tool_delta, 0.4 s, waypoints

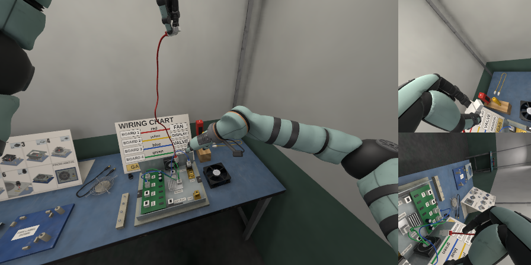R -12 337 374, -14 83 54, -97 0 -26, 33, tips 13 8 104, 12 71 106, 6 37 62. L -64 -24 384, 7 100 -3, -32 0 -95, 4, tips 16 -27 105, 16 -50 105, 5 -38 53. Base. Camera 642, 0 57 82, 100 0 0

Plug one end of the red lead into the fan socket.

R500500501499500500501t499500500i500500500m500500500 L501492474501500485496t502481493i501519491m500500500 B500500500
